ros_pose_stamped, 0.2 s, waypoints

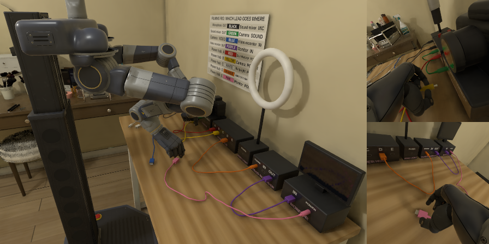R 336 -128 44, 22 20 -96, 63 -77 -2, 20, tips 15 22 124, 15 71 125, 6 43 74, -10 40 66, -21 39 59. L 519 161 30, 26 22 -94, 21 -96 -16, 2, tips 15 -34 106, 18 -56 108, 7 -45 63, -10 -43 56, -22 -42 51. Base. Camera 131 -900 567, 27 87 -43, 96 -29 0
right_pose: {position: {x: 0.3359, y: -0.1285, z: 0.0440}, orientation: {x: -0.932, y: -0.332, z: -0.136, w: 0.057}}
right_gripper: {position: 0.0203}
right_thumb: {thumb_x: 0.0150, thumb_y: 0.0220, thumb_z: 0.1243}
right_index: {index_x: 0.0154, index_y: 0.0713, index_z: 0.1250}
right_middle: {middle_x: 0.0063, middle_y: 0.0434, middle_z: 0.0741}
right_ring: {ring_x: -0.0100, ring_y: 0.0402, ring_z: 0.0659}
right_little: {little_x: -0.0212, little_y: 0.0393, little_z: 0.0594}
left_pose: {position: {x: 0.5189, y: 0.1612, z: 0.0298}, orientation: {x: -0.981, y: -0.092, z: -0.142, w: 0.097}}
left_gripper: {position: 0.0015}
left_thumb: {thumb_x: 0.0154, thumb_y: -0.0341, thumb_z: 0.1064}
left_index: {index_x: 0.0185, index_y: -0.0563, index_z: 0.1081}
left_middle: {middle_x: 0.0066, middle_y: -0.0449, middle_z: 0.0628}
left_ring: {ring_x: -0.0102, ring_y: -0.0430, ring_z: 0.0560}
left_little: {little_x: -0.0219, little_y: -0.0416, little_z: 0.0510}
base: {forward: 0.0000, left: 0.0000, turn_left: 0.000}

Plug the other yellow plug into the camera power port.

right_pose: {position: {x: 0.3359, y: -0.1285, z: 0.0438}, orientation: {x: -0.932, y: -0.332, z: -0.136, w: 0.057}}
right_gripper: {position: 0.0202}
right_thumb: {thumb_x: 0.0157, thumb_y: 0.0223, thumb_z: 0.1242}
right_index: {index_x: 0.0153, index_y: 0.0715, index_z: 0.1250}
right_middle: {middle_x: 0.0065, middle_y: 0.0439, middle_z: 0.0736}
right_ring: {ring_x: -0.0100, ring_y: 0.0402, ring_z: 0.0660}
right_little: {little_x: -0.0214, little_y: 0.0392, little_z: 0.0587}
left_pose: {position: {x: 0.5300, y: 0.1622, z: 0.0295}, orientation: {x: -0.978, y: -0.119, z: -0.139, w: 0.102}}
left_gripper: {position: 0.0000}
left_thumb: {thumb_x: 0.0167, thumb_y: -0.0395, thumb_z: 0.1036}
left_index: {index_x: 0.0200, index_y: -0.0499, index_z: 0.1046}
left_middle: {middle_x: 0.0066, middle_y: -0.0449, middle_z: 0.0633}
left_ring: {ring_x: -0.0106, ring_y: -0.0427, ring_z: 0.0557}
left_little: {little_x: -0.0213, little_y: -0.0418, little_z: 0.0517}
